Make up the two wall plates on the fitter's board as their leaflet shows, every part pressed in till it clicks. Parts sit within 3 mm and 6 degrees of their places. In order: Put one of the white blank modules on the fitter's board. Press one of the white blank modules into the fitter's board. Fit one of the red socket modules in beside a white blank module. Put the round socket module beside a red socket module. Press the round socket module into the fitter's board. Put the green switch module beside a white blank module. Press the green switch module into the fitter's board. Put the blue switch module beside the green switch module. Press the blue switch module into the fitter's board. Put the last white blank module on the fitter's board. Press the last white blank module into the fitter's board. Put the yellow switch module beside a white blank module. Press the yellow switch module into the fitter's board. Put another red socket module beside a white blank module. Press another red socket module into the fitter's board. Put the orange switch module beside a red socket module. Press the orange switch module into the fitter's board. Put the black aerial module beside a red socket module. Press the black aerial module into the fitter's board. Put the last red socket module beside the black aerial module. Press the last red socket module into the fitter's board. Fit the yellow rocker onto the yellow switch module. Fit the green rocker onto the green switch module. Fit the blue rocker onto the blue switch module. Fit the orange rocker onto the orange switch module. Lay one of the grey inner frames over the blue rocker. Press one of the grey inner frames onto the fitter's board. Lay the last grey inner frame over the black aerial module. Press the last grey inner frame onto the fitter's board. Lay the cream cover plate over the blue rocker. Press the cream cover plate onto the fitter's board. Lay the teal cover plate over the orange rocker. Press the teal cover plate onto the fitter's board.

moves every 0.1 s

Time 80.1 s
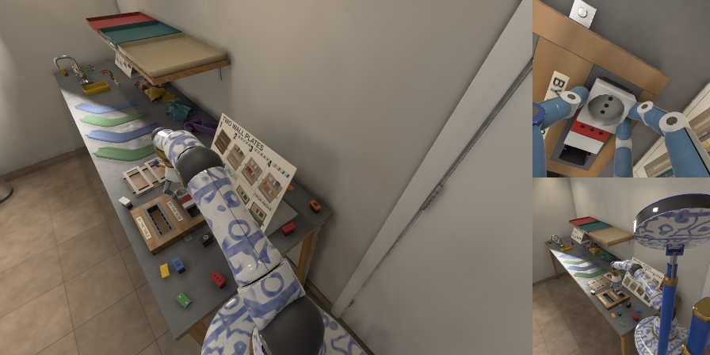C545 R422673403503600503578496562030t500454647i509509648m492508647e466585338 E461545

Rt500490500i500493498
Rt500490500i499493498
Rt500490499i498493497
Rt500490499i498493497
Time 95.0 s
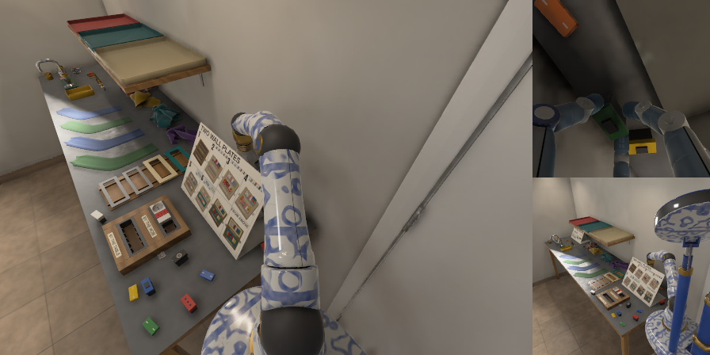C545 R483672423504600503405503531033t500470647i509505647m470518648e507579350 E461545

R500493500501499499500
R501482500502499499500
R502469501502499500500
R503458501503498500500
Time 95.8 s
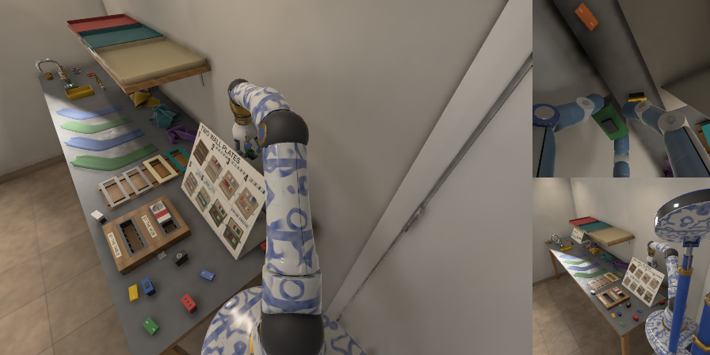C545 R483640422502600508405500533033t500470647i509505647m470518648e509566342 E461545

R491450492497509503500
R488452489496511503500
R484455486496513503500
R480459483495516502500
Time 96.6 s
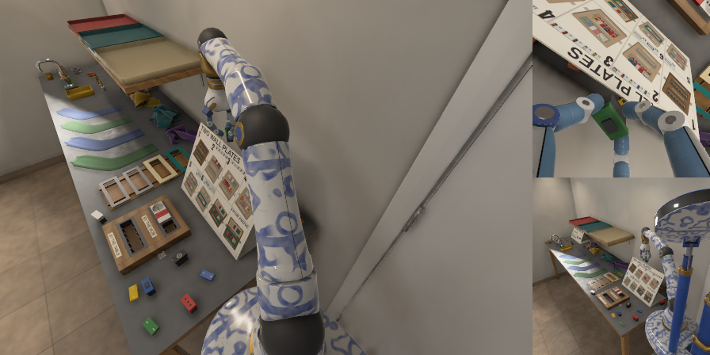C545 R467609409499600498427500568033t500470647i509505647m470518648e499560336 E461545

R473496478497518499500
R472503477498518499500
R472510476498517499500
R472515477499517499500
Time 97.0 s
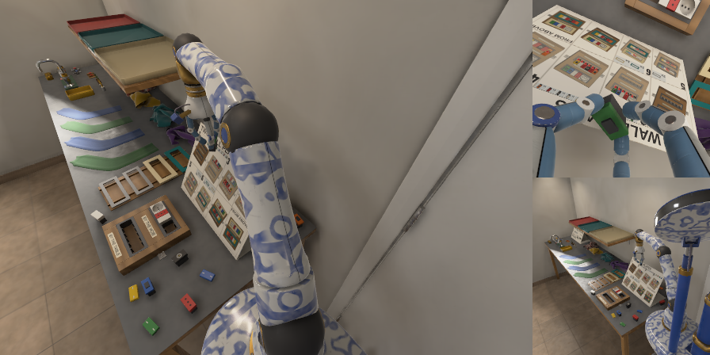C545 R453611397501600495451505587033t500470647i509505647m470518648e494557331 E461545

R472521477500518498500
R472526476500518498500
R471530477500517499500e492497492
R472533477500517499500
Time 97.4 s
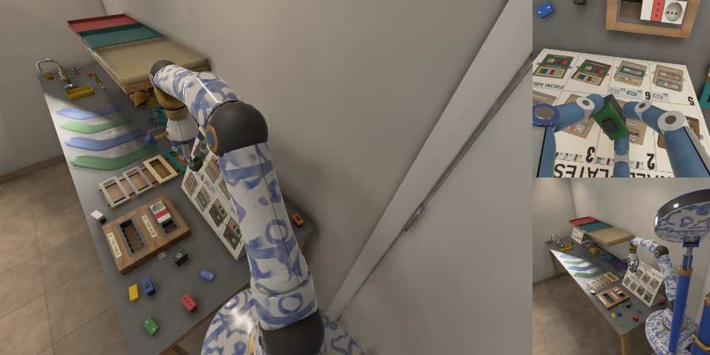C545 R441623387503600495476505597033t500470647i509505647m470518648e489554326 E461545

R473536477500517499500
R474538478501516499500
R475539479501515499500
R476540481501515499500
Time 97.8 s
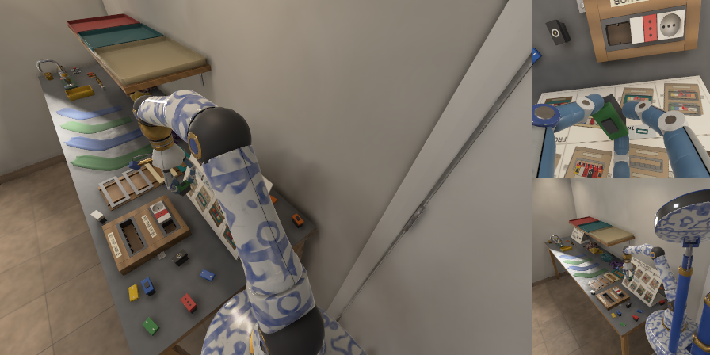C545 R430641377504600495501505600033t500470647i509505647m470518648e483555324 E461545

R476541481502515499500
R477541481502514500500
R478540481502513500500
R480539483501512499500
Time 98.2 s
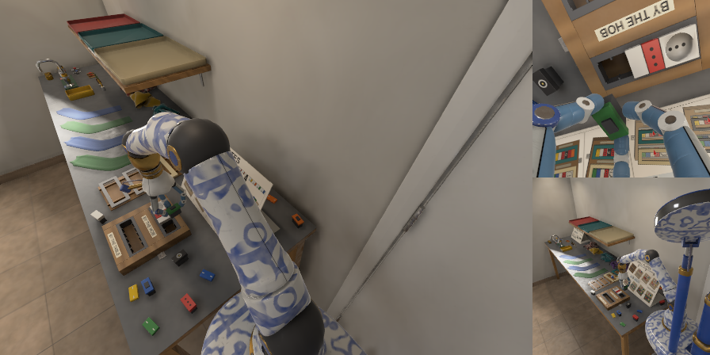C545 R420659369505600497522502597033t500470647i509505647m470518648e474560323 E461545

R483534485501511500500
R487525489501508500500
R492514493501505500500
R497506497
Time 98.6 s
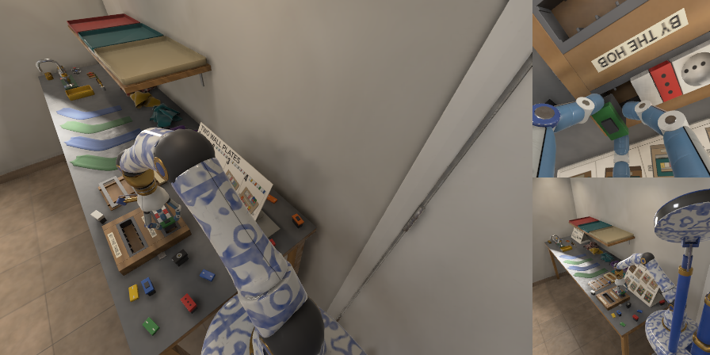C545 R415669365506600497533501594033t500470647i509505647m470518648e467564323 E461545

hold
hold
hold
R499503501501499500500
R499508501501499499500
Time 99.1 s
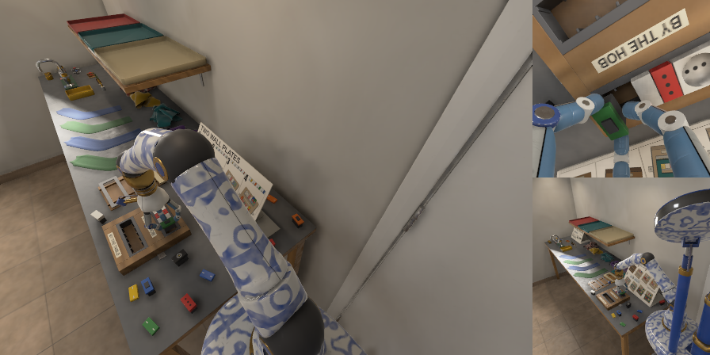C545 R415669365505600498532500595033t500470647i509505647m470518648e467564323 E461545

R500510500
R500510500
R500510500
R500510500
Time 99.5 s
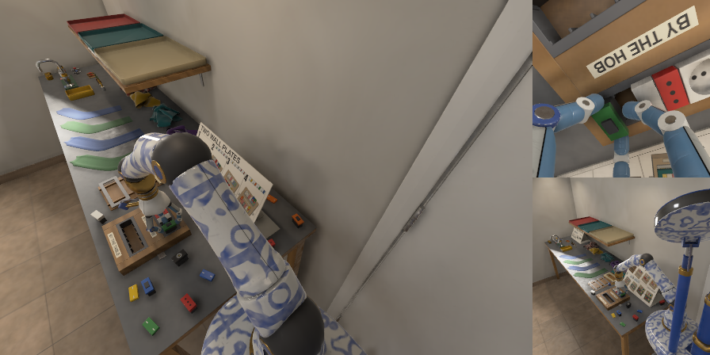C545 R415674365506600498532500595033t500471647i509505647m470518648e465567324 E461545

R500507500
Rt500499500
Rt500498500i503502501m504495499
Rt500498500i505503502
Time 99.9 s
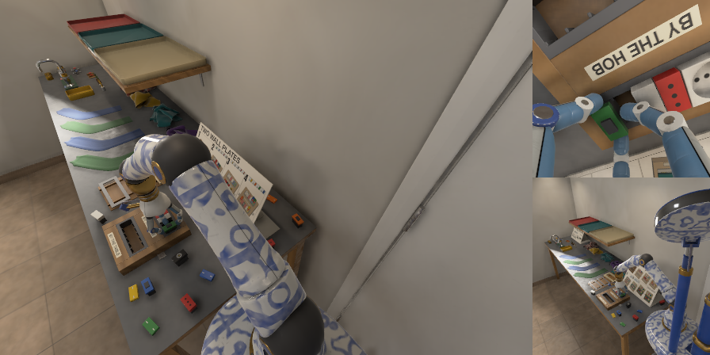C545 R415675365506600499532499595032t500469647i507503646m470517648e465567324 E461545

Rt500494500i503502501m496503500
Rt500494500
Rt500494500i503503500m495503500
Rt500495500m495503500
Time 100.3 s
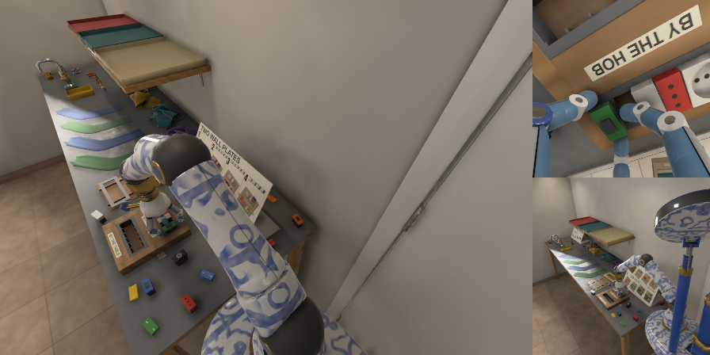C545 R415675365506600499532499595039t500462647i506504645m467519648e465567324 E461545

Rt500497500i504503502m498501500
Rt500499500i505503503
Ri505502502
Ri505501502m501499500
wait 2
R501493499500498500500i507502505
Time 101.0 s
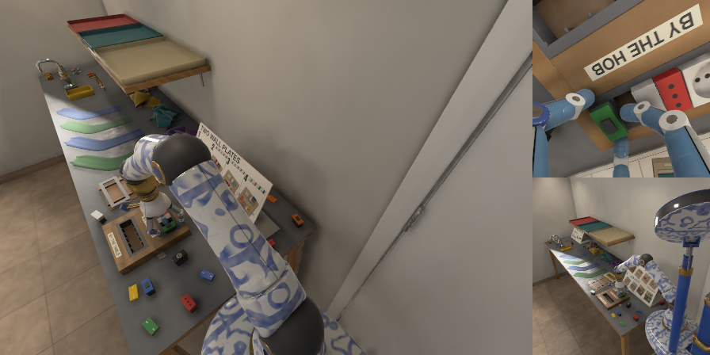C545 R415675365506600499532499595042t500460647i507504644m466520648e465567324 E461545

R502485498500496500500
R503483496500492501500i502501503
R505487495500487503500t500499500i497500499m499500499e515488500
R506488495500485503500i496499498m499501499
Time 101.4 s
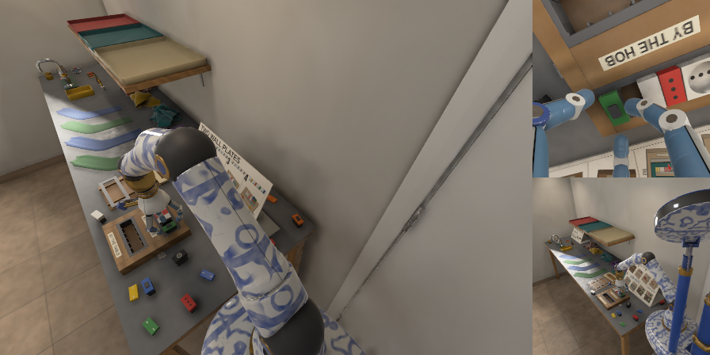C545 R416669364504600500520500598046t500460647i512506649m466520648e469562323 E461545

R505489495500486503500
R504491496500488502500i498500499
R503494497499492501500
R502497499499496501500
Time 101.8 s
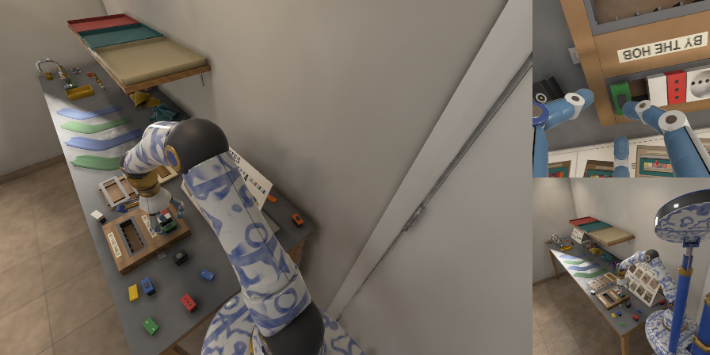C545 R418665362500600500503500600045t500459647i509505647m465521647e474558322 E461545

hold
hold
hold
Rt500478500m509495501
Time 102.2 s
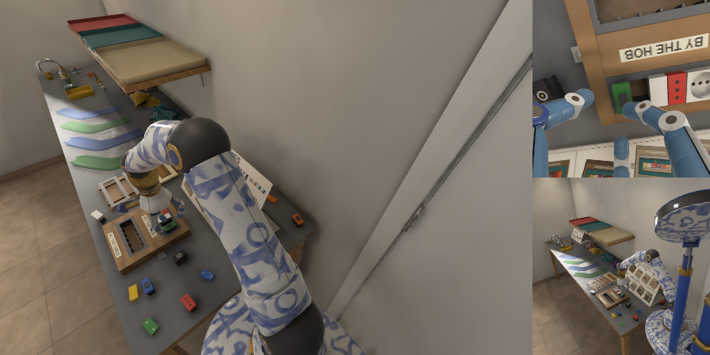C545 R418665362500600500501500600046t500458647i509505647m465521647e474558322 E461545

Rm507496503
Rt500482499m507496502
Rm507496502
Rm509494501
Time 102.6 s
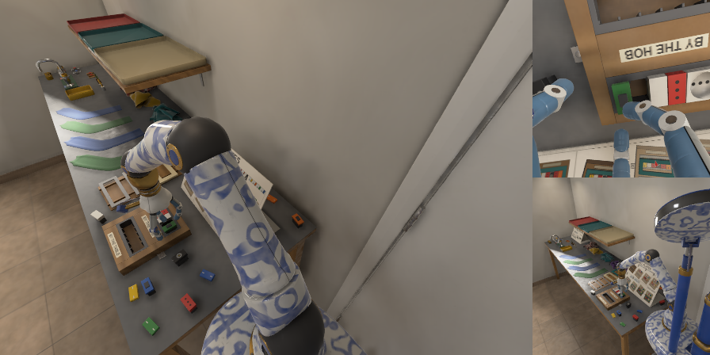C545 R418665362500600500501500600053t500437646i509505647m474515650e474558322 E461545

Rm510494500
Rm511493498
Rm513493497
Rm510494497
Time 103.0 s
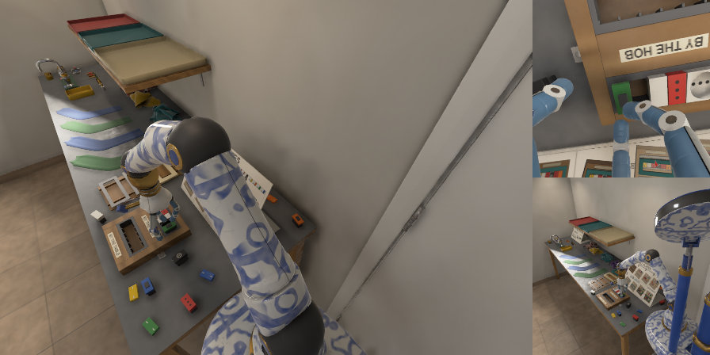C545 R418665362500600500501500600043t500436646i509505647m487507648e474558322 E461545

hold
hold
R500505500
R500511500
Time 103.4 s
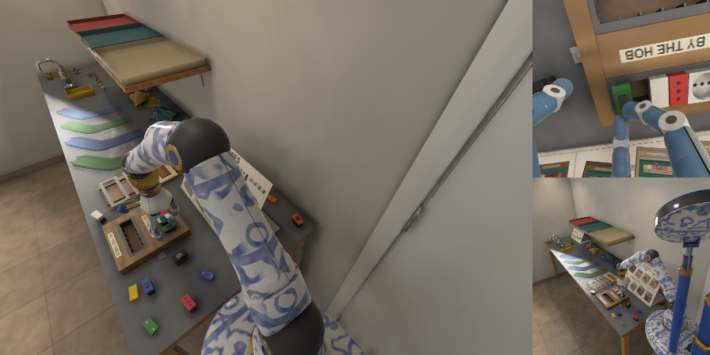C545 R418666362500600499501501600040t500436646i509505647m491505647e474559323 E461545

R500513500
R500512500501499500500
R500509500
R500507500500500500500
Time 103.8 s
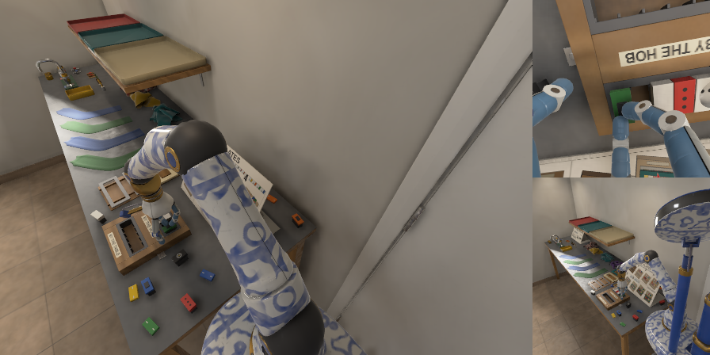C545 R418671362500600500500500600040t500436646i508505646m490505647e472560324 E461545

R500508499
R500510499i500501501m503501499
R500512499i501501502m504501499
R499512499i501502503m505501499
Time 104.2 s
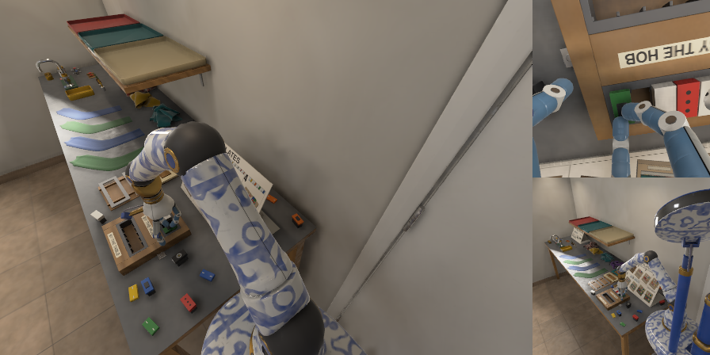C545 R417673362500600501501500600040t500436646i507505646m489505647e472561324 E461545

Rm507500499
Ri503501503m510500498
hold
hold
R499499497
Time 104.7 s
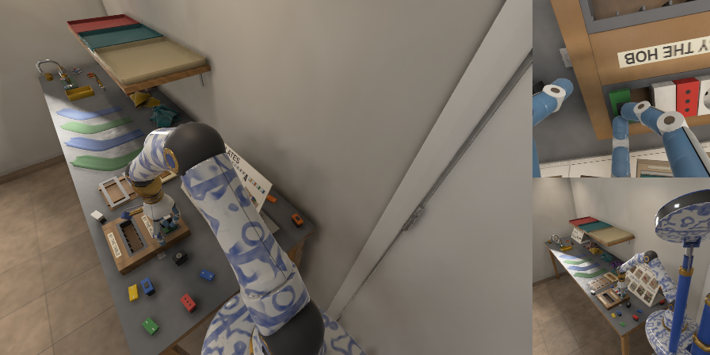C545 R417672362500600501501499600039t500436646i508505647m491506648e471561324 E461545

R498489494499499499500
R496483484500493500500i501499499m500498498
R495484474500487500500
R494490468500485500500
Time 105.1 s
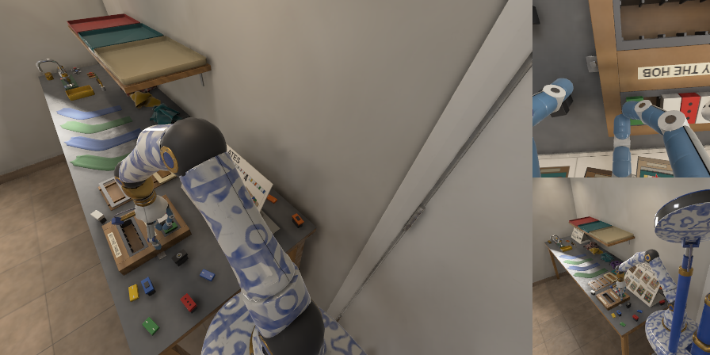C545 R416666353500600501487499599038t500436646i509505647m493505646e473557320 E461545

R492495465500484499500
R492498464500483499500
R492501463499483500500
R493504463499483500500
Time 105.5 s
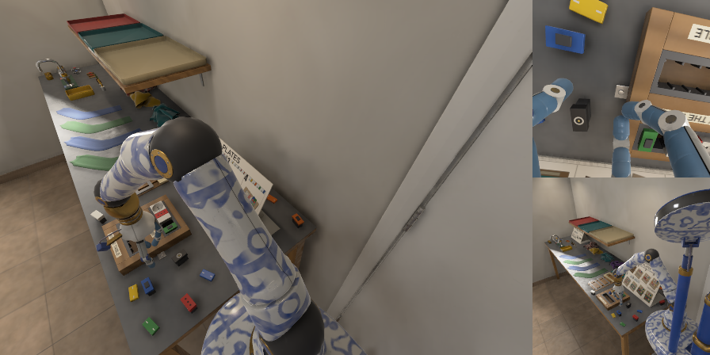C545 R413666337500600501463500593039t500436646i509504646m492505646e473553314 E461545

R493507464499483500500
R493508466500484500500
R494509470500486500500
R495508476500489500500
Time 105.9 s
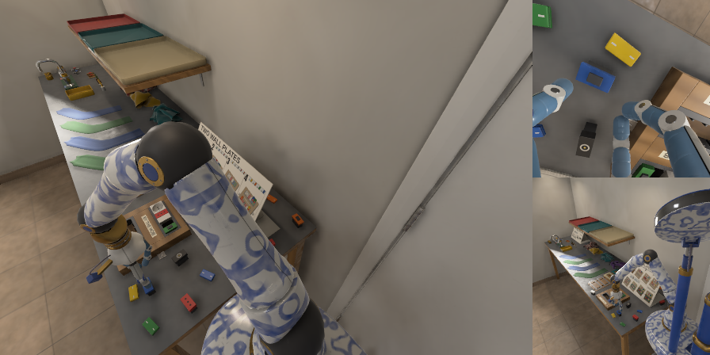C545 R410670323500600501442499582039t500436646i509504646m492505646e470553310 E461545

R496506483499492500500
R498503491
R500501497500499500500
R500500500
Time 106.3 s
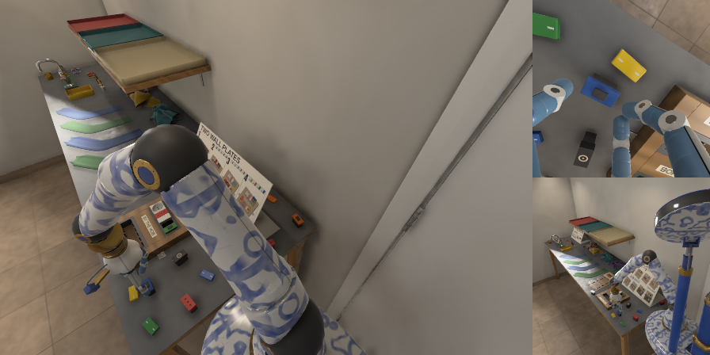C545 R409671320500600500438500578039t500436646i509504646m492505646e468553309 E461545

hold
R500501500t500499500e501502505
R501508500e499504506
R502514501
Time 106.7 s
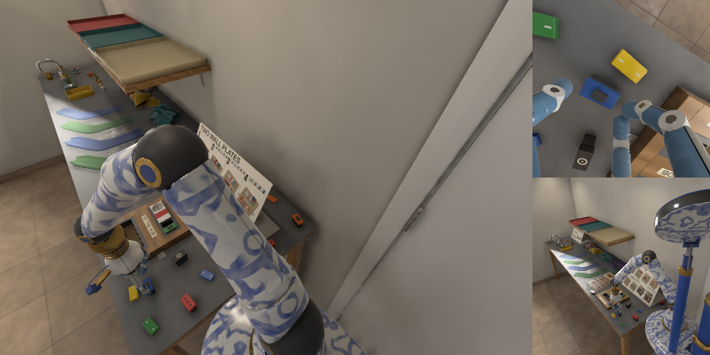C545 R409673320500600500438500579040t500436646i509505646m492505646e468554311 E461545

R502515500
R502512500
R502509499
R502507498
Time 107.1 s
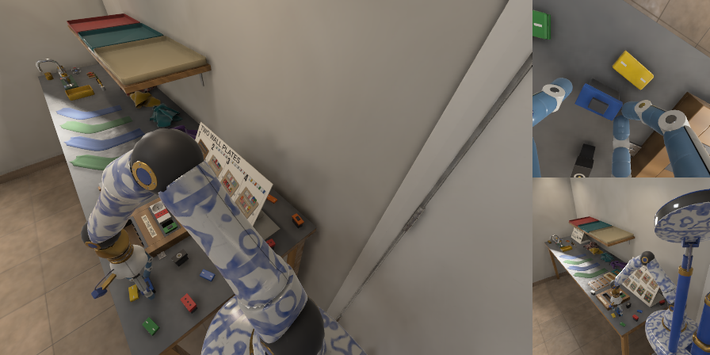C545 R410678320500600500438500579040t500436646i509505646m492505646e466557312 E461545

hold
hold
hold
Rt500512501
hold
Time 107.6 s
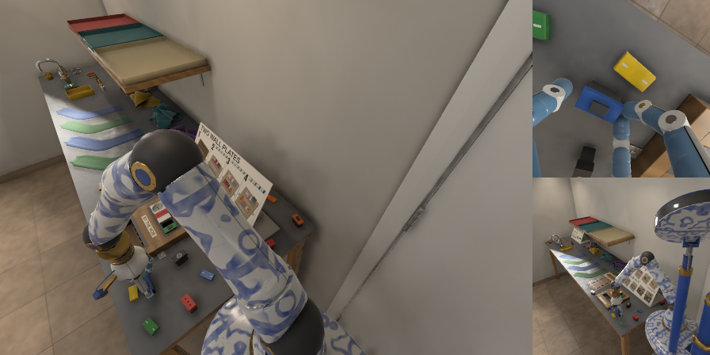C545 R410679319500600500438500579038t500438647i509505646m492505646e466557312 E461545

Rt500512500
Rt500512499
Rt500512499
Rt500512499i499499501m500499501
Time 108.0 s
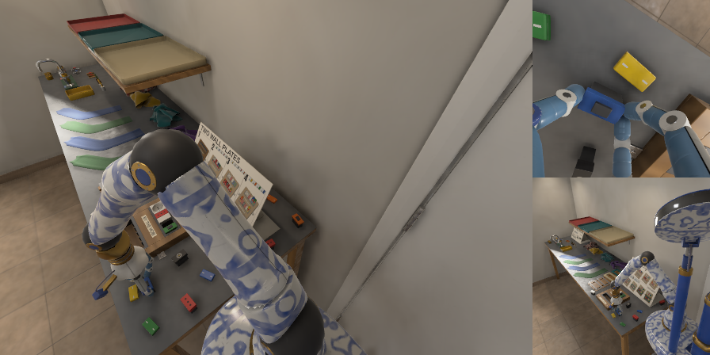C545 R410679319500600500438500579031t500450647i509506647m492507646e466557312 E461545

Rt500513499m499497501
Rt500513498i498495499m499494500
Ri498492498m501493499
Rt500512498i498492497m502492497
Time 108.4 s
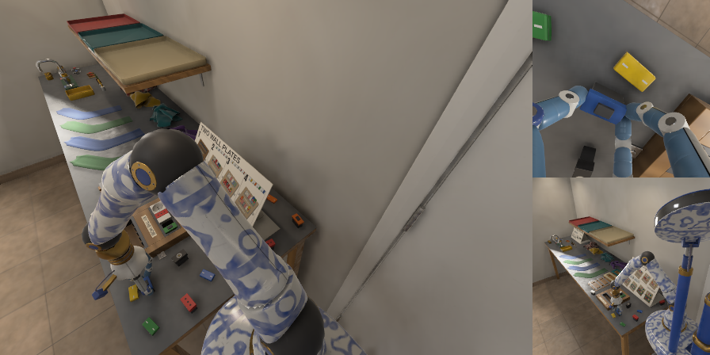C545 R410679319500600500438500579031t500453647i508508648m491508648e466557312 E461545

hold
hold
R501493500
R501485500
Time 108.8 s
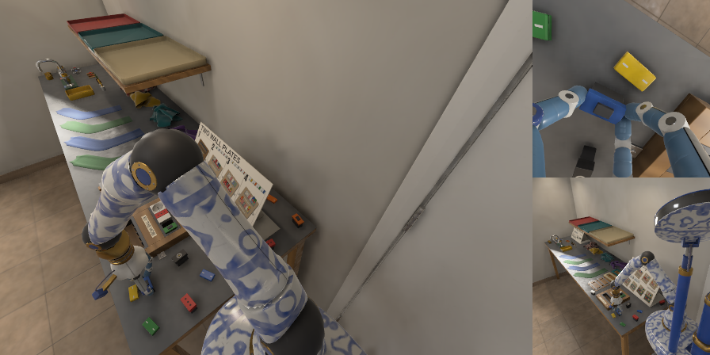C545 R411678319500600500438500579030t500452647i508507647m491507647e466556311 E461545

R500482500
R500484500
R500491500
R500497500
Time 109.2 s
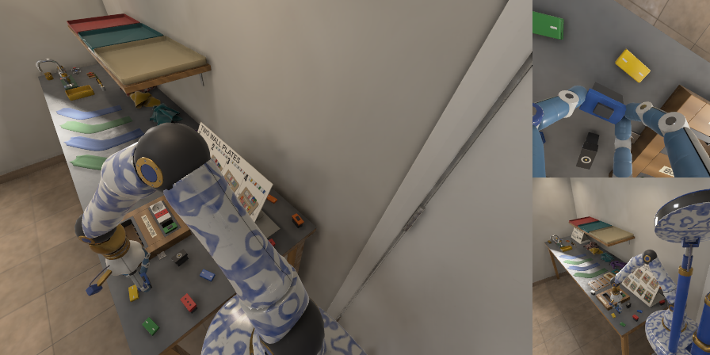C545 R410672319500600500438500579030t500452647i508507647m491507647e469553310 E461545

hold
hold
R501497505499504500500
R501493512499509501500
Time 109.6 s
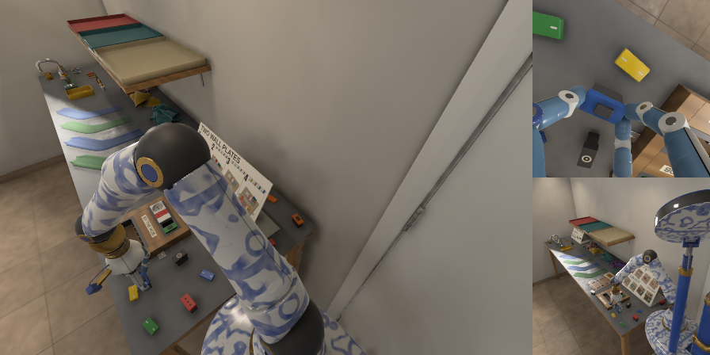C545 R411671320500600500440500580030t500452647i508507647m491507647e470553310 E461545

R501490517500514501500
R501489521500517501500
R502488523500518501500
R502488523500518500500
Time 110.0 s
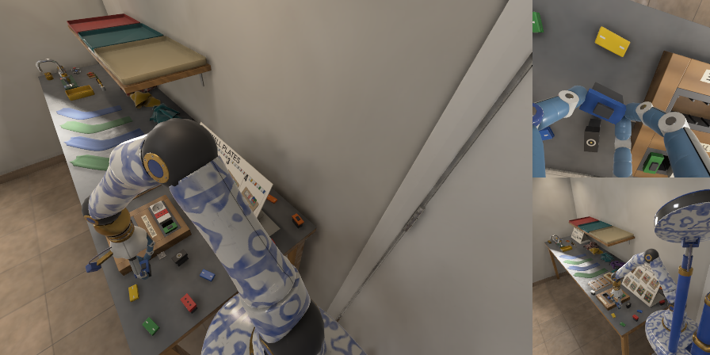C545 R411666329499600500461500592030t500452647i508507647m491507647e472552311 E461545

R502489523500518500500
R502490523499518501500
R502490524500518501500
R502491523500518500500
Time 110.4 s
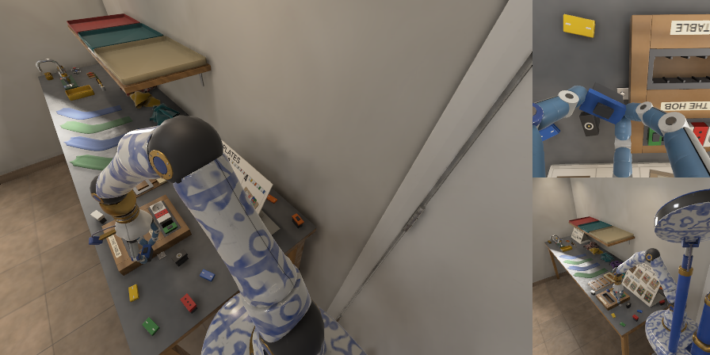C545 R412662339498600500488500599030t500452647i508507647m491507647e474552312 E461545

R502492523500519500500
R502494522500519500500
R503495522500518500500
R503497522500518500500
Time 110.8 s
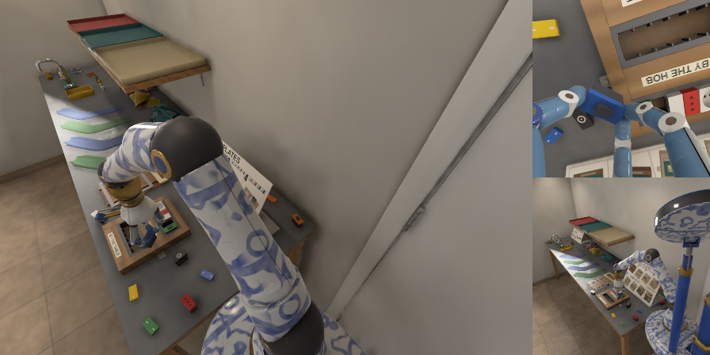C545 R413659349498600500517501599030t500452647i508507647m491507647e473553314 E461545

R503498522500518500500
R503499522500518500500
R503500521500519500500
R503502521500519500500
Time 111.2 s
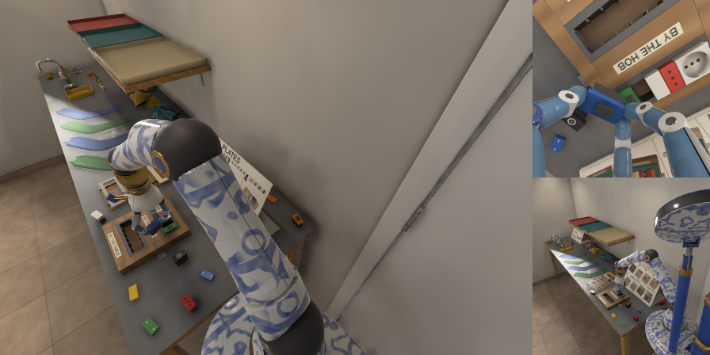C545 R414659359498600500544501590030t500452647i508507647m491507647e472555316 E461545

R504505520501518499500
R505508519501518498500
R505510516501517497500
R506512514502516497500
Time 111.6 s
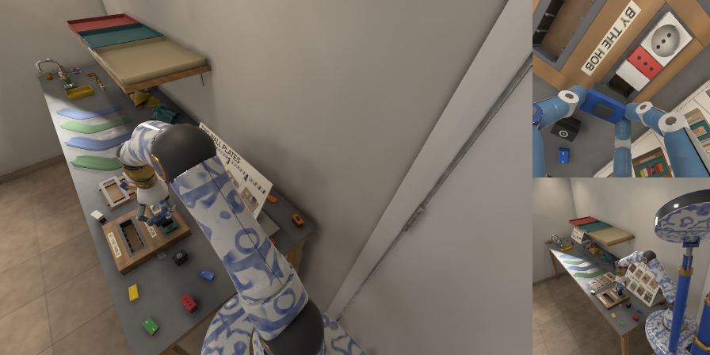C545 R416662367501600501567499575030t500452647i508507647m491507647e469560319 E461545

R505512511502513497500e495508506
R504509507502509498500e497506505
R503505503e498503501
hold
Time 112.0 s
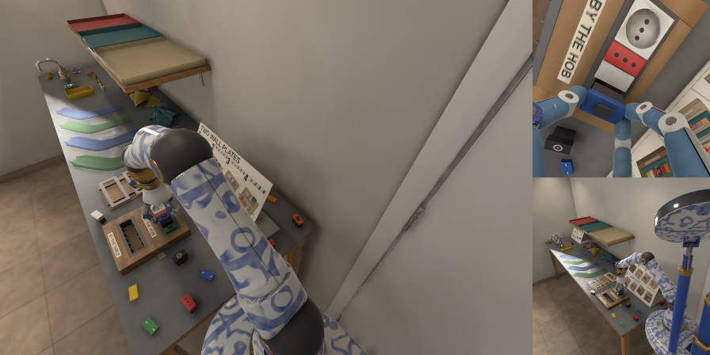C545 R418666371505600503576495564030t500452647i508507647m491507647e467562321 E461545

R500499500500500500500
hold
R500501500
R500504500500500501500
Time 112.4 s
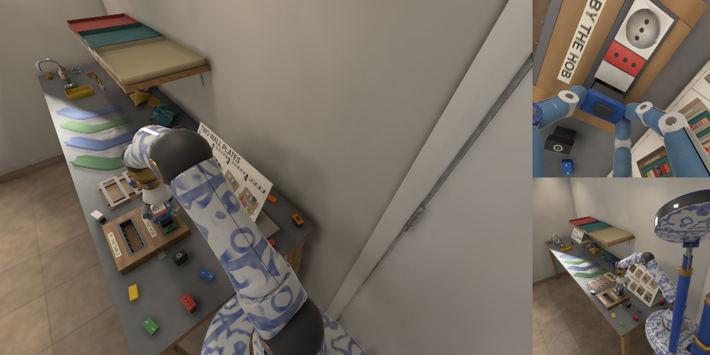C545 R418666371505600503576495564030t500452647i508507647m491507647e467563321 E461545

R500507500
R500509500
R500510500
R501510500
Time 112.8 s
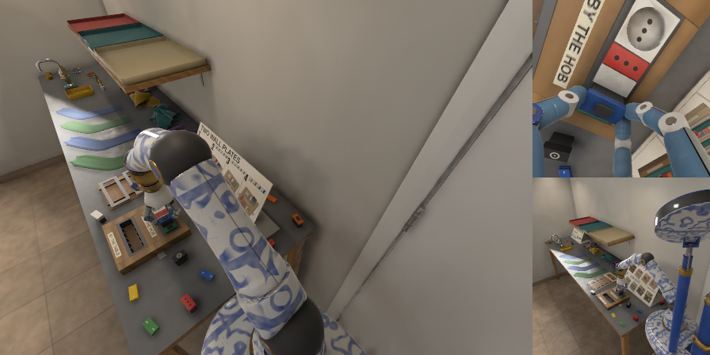C545 R418670371504600502577495564030t500452647i508507647m491507647e466564322 E461545

R501510500
R500510500
R500510500
R500508500
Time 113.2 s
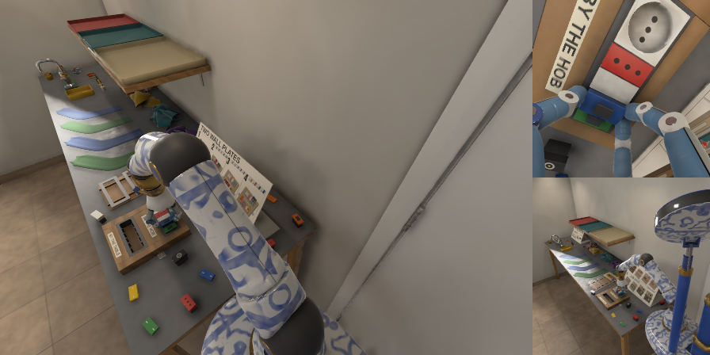C545 R418674371504600502576495564030t500452647i508507647m492507647e465566323 E461545

hold
hold
Rt500490500i501497500m500498500
R500502500501500500500
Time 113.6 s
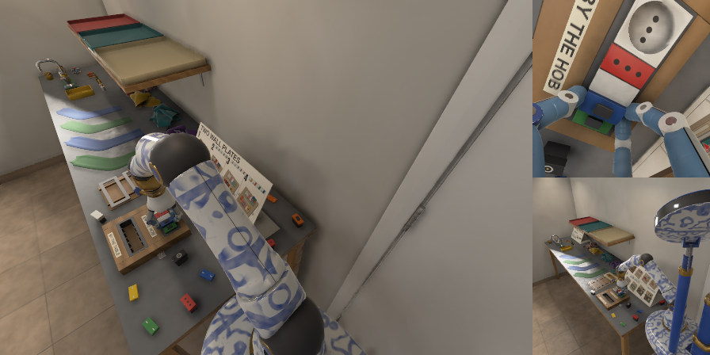C545 R418675371504600502577496564031t500451647i508507647m492507647e465566323 E461545

Rt500490500
Rt500490499
Rt500490498i500498499m500498499
Rt500490498
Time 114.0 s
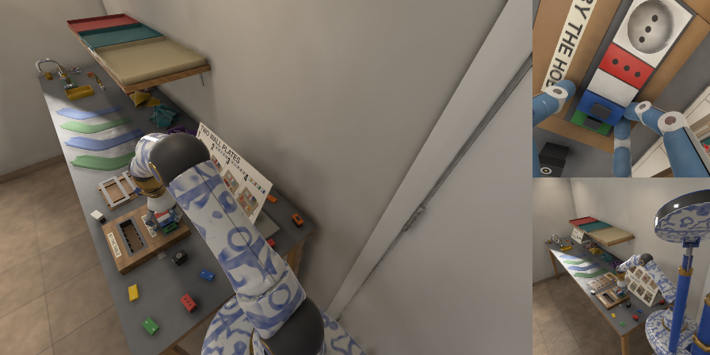C545 R418675371504600503577495564039t500438646i508506647m492506647e465566323 E461545

Rt500495500
hold
hold
R501486501
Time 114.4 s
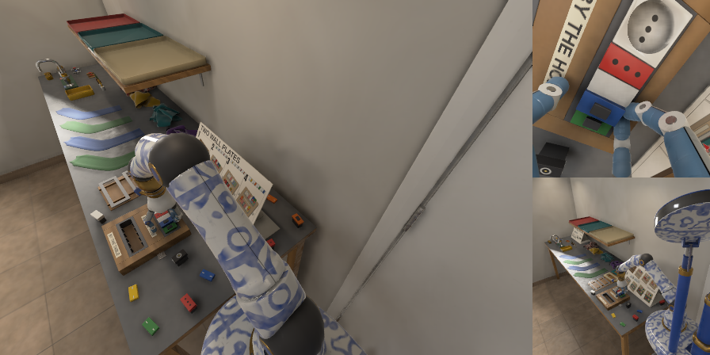C545 R418674371504600503576495564042t500432646i508506646m492506646e465566323 E461545

R503473502
R502479501499497500500t500502501
R500493500499493500500
R498500499499491500500
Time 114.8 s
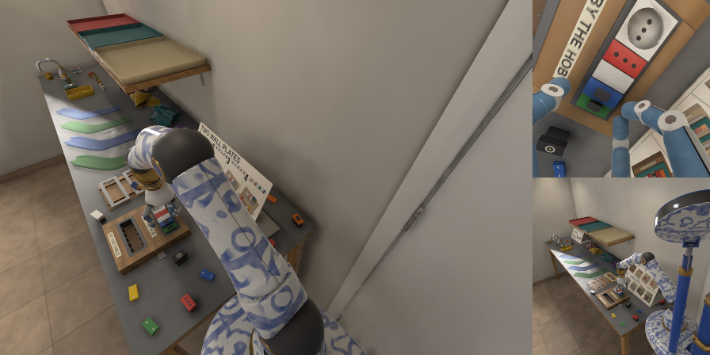C545 R419668371503600503572496569040t500434647i508504646m491504646e467563321 E461545

R498500498499490500500
R498500498500489500500
R498501498500490500500
R498500497499490501500
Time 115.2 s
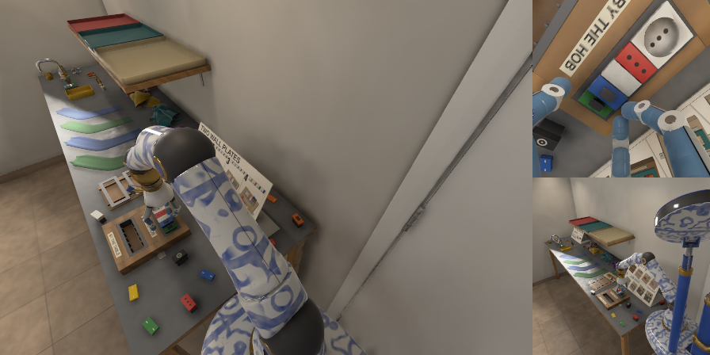C545 R417668370503600502560496580040t500434647i508504646m491504646e468563322 E461545

R498500498499490501500
R499500499500490500500
R498501498500490500500
R498500497499490500500
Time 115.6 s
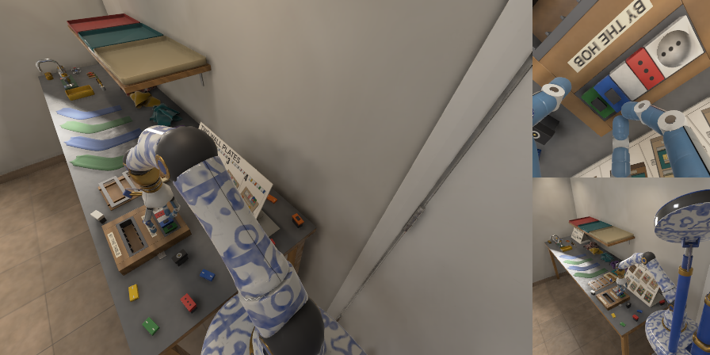C545 R417668369502600502547497588040t500434647i508504646m491504646e469563323 E461545

R498500498499490500500
R498500499499490500500
R498501498499490500500
R499501498500490500500
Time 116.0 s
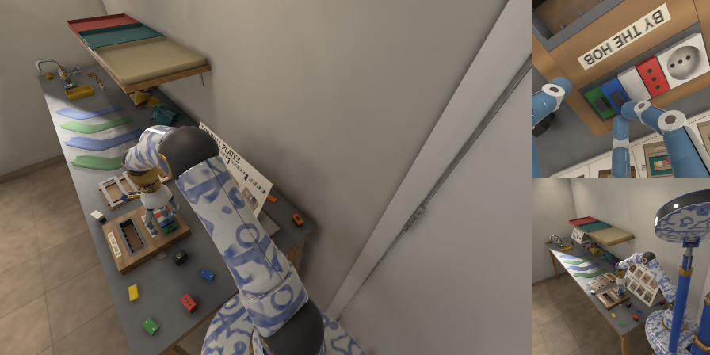C545 R416668368502600501533499595040t500434647i508504646m491504646e469563324 E461545

R499500498500490501500
R498500498499490501500
R498500498499490500500
R498500498499490500500
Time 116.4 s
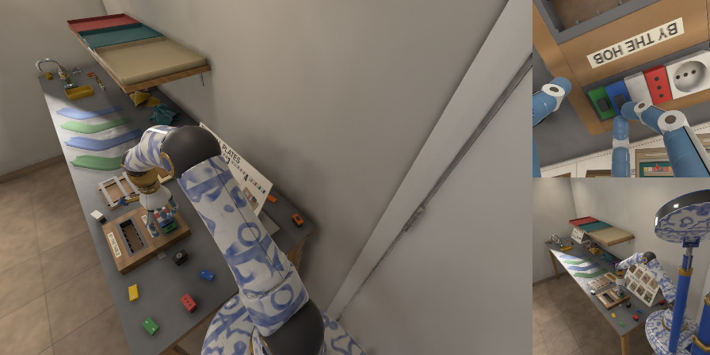C545 R415668367501600500520499598040t500434647i508504646m491504646e470563324 E461545

R499500498499490500500
R499501498500490500500
R499502498500491500500
R499503499499494500500
